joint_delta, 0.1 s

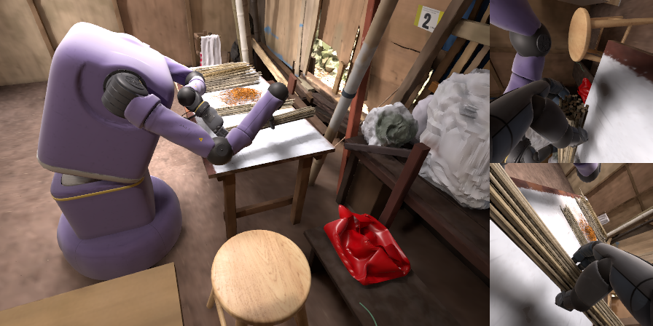R joints 78 24 -30 85 73 -91 -67, 702 -164 623, 26 3 -97, -13 99 0, 43, tips 16 9 106, 26 68 106, 7 68 106. L joints 89 -11 -87 103 12 -82 8, 517 -193 622, 70 8 -71, -11 99 0, 42, tips 18 -10 106, 26 -68 107, 7 -68 107. Torso joints 6. Camera 298 -1063 1187, 25 74 -62, 95 -32 0

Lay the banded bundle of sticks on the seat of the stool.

R429575547614493516589485t504530493i500479493m500488497 L500505485523520553461486t501470493i500521494m500512498
